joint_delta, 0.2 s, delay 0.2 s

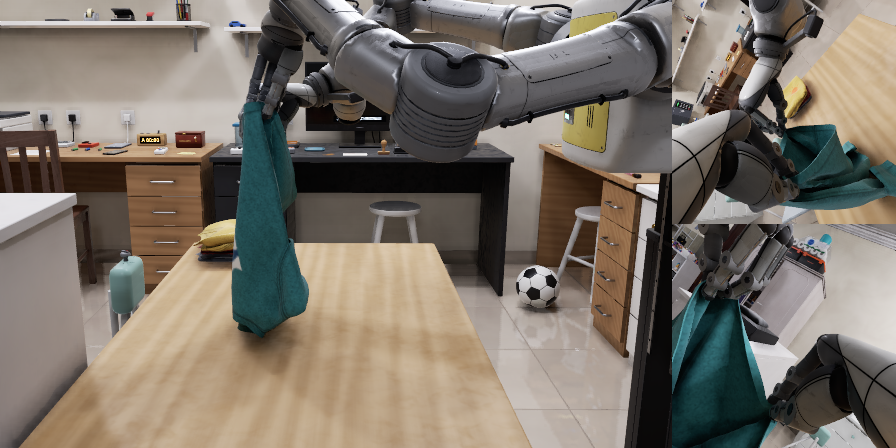R joints 97 54 -114 113 -9 -44 124, 702 -33 1088, 49 25 -83, 75 37 55, 0, tips 17 44 135, 26 54 136, 6 52 136, -11 51 132. L joints 65 43 -28 90 -104 87 141, 656 106 1152, 33 14 -93, -17 98 9, 0, tips 17 -42 135, 25 -55 136, 6 -52 136, -11 -51 131. Torso joints 754. Base. Camera 528 1154 1222, 2 -97 -24, -100 -2 0

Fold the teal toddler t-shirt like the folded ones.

R462487521479449516508500t501516494i497489496m500496497r500501500 L518507503478521524491500t502482493i497512496m500505497r500499500 B500500500
